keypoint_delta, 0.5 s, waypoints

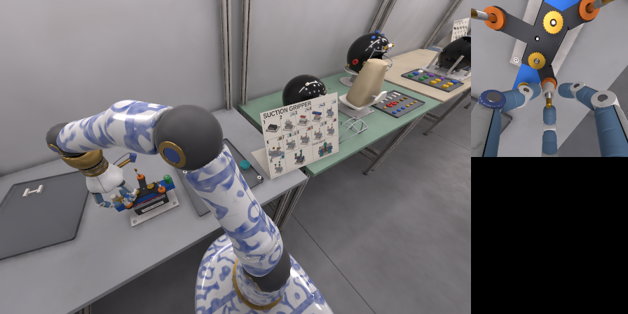R -366 508 292, 0 100 0, 42 0 -91, 27, tips 0 -22 147, 18 11 146, -19 11 146. Base. Head -30 47. Camera 657, 0 73 68, 100 0 0

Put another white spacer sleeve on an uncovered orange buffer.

R506471511497499504501499496t500500500i501500500m500500500 B500500500
